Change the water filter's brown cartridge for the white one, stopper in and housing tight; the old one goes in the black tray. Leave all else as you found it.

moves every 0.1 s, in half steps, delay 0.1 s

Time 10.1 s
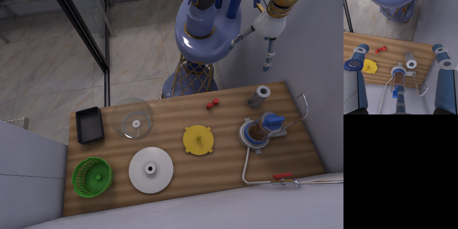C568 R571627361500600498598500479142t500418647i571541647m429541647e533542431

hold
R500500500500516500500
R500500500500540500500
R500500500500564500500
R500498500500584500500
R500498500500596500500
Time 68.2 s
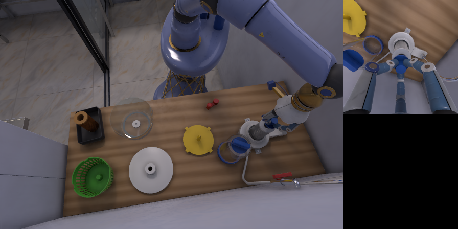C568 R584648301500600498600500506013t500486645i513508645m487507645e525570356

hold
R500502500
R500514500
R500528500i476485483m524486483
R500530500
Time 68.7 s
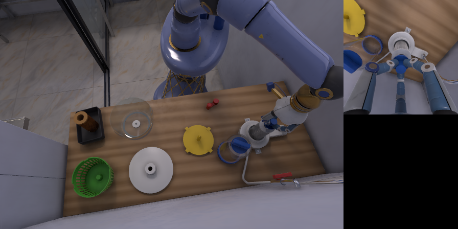C568 R584650301500600498600500506013t500486645i513508645m487507645e525571356

R500524502
R500514502
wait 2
Rt500510495i487492493m513492493
R500500500t500501500i499500500m501500500
Rt500499500i501500500m499500500
Rt500499500i501501500m499501500
Rt500498499i501501499m499501499
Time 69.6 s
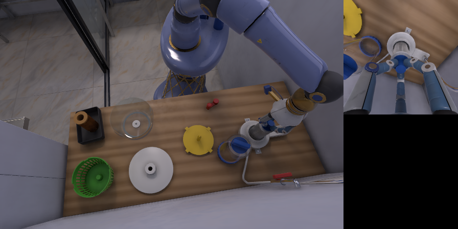C568 R584654301500600498600500506016t500484646i514508646m486508646e525572355

Rt500497500i502501500m498501500
Rt500490500i509505500m492505500
R498500500t500483501i514508501m486508501
Rt500482501i516509501m484509501
R500494500500496500500t500496501i509505501m491505501
R500474500500482500500t500499500i504502500m496503500
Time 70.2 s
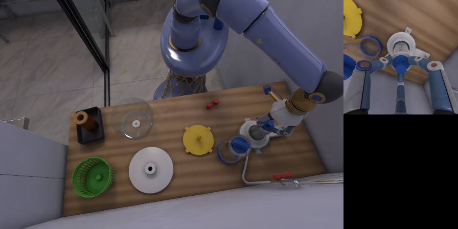C568 R584654301500600498600500506045t500468646i526515646m474515646e525572355

R496452500500466500500t500496500i504503500m496503500
R485436492500450500500t500488500i509505500m491505500
R470434482500440500500t500484500i513507500m487507500
R448442467500436500500t500482500i515509500m485508500
R429456457500436500500t500482500i516509500m484509500
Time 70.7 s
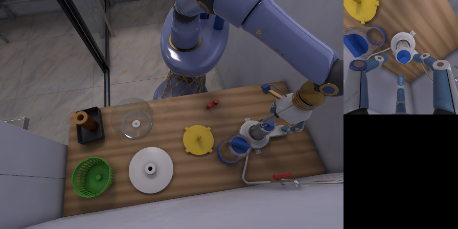C568 R581642300501600498592500540068t500458647i536521647m464521647e522570356

R417474450500436502500t500485500i514508500m486508500
R414494447500438502500
R423514452500438500500e459528473
R436532460500442500500
R463540475500462502500
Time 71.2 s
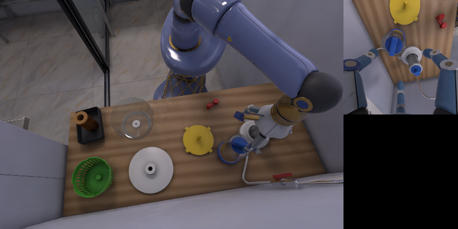C568 R559637288502600499553499585109t500438647i554531647m446531647e511574352

R483536490500480502500
R494520497
R498506500498498500500
hold
R500498500500500500500
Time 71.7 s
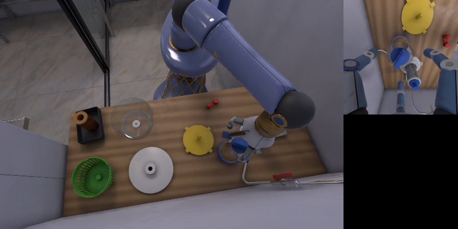C568 R553644284502600500536500593109t500437647i554531647m446531647e508577350

hold
hold
R502526500t500504500i497498500m503498500
R502552498t500507500i492496500m508496500
R502572500t500503500i498499500m502499500
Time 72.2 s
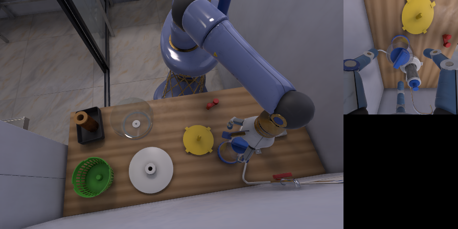C568 R553646284502600500536500593109t500438647i554531647m446531647e508578349

R502576502t500503500i496498500m504498500
R500562502t500510500i487492500m513492500
R500544502t500501500i495497500m505497500
R500522502t500504500i493496500m507496500
Rt500498500
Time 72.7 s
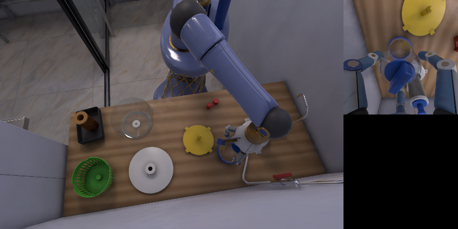C568 R553663284502600500536500593086t500447647i543525647m456525647e506582346

Rt500510499i485491497m516491497
R500500500t500519497i474485493m527485493
R500496500t500524497i470483491m531482491
R498480498500496500500
R498456498500490500500
R502426502500480500500
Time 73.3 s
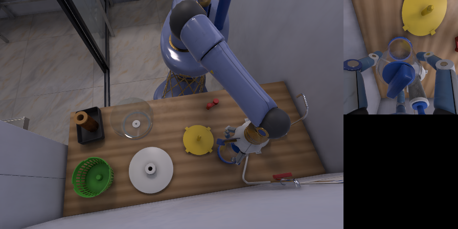C568 R553662284502600500535500594082t500447647i541523646m459524646e506582346

R507404507500472500500
R517392510500466500500
R524390515500466500500
R532394520500466500500
R537400525500466502500
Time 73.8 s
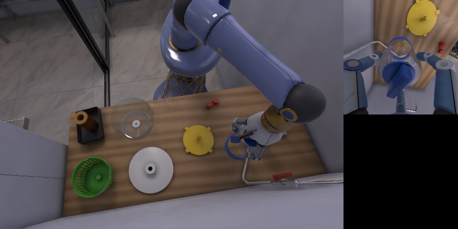C568 R556637286502600500510500600082t500447647i541523646m459524646e510576351

R549412532500466502500
R560422539500466500500
R571444545502466500500
R579470546502466500500t500522496m528482491
R568508540500466500500e522502503
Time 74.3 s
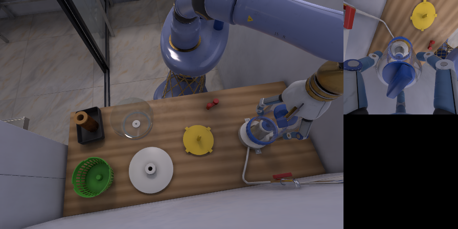C568 R569615295502600500478500598082t500447647i541523646m459524646e522572354

R548538534500468500500e494502497
R524572519500468500500
R511596505500466498500
R502606498500468498500
R498602498500474498500
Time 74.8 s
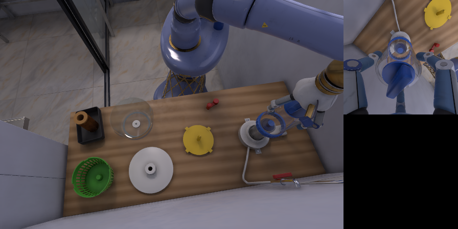C568 R580629301501600501448500586082t500447646i540523646m458523646e521574353

R498584500500484500500
R498558502500494500500
R498530504500498498500
hold
hold
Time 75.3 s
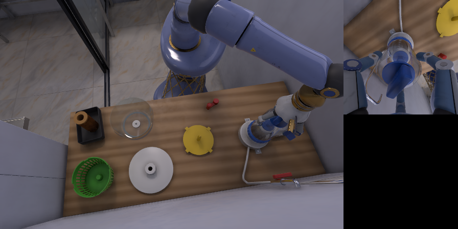C568 R580648301501600501437500578082t500447646i540523646m458523646e517578349

hold
R498508500500490500500
R494516501500480500500t500523497i472483492
R496520502500478500500
R498518502500482500500
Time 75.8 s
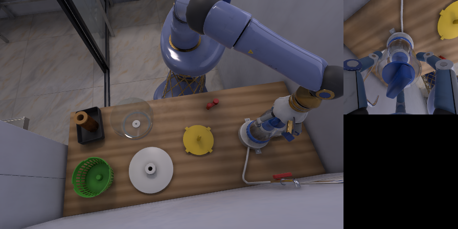C568 R579650301501600501432500573082t500447646i540523646m458523646e516579348

R500516502
R500514502
R500508500
hold
R498504500
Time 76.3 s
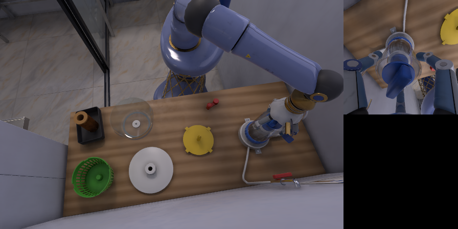C568 R579654301501600501426500568082t500447646i540523646m458523646e516580348

Ri473482491
R498504500500504500500
R500504500500528500500
R502504500500558500500
R502504500502586500500e511494505
R504504500502604500500
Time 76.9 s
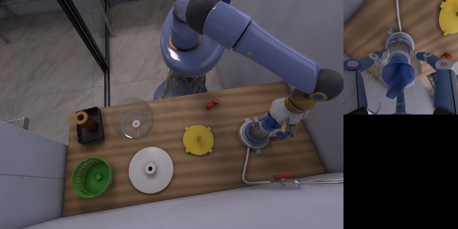C568 R580654302502600501448500585082t500447646i540523646m458524646e516579349

R502506498500614500500
R502506498500614500500m528481492
R502506496500614500500
R502506496502616500500
R500506496500616500500
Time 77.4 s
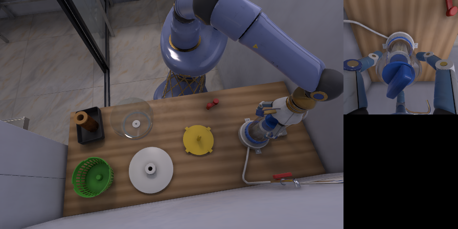C568 R583654303502600499546500589082t500447646i540523646m459524646e521575352

R501504494500616500500
R499504494500614500500e515494508
R499504494500614500500
R499504494500616500500
R497504494500616500500
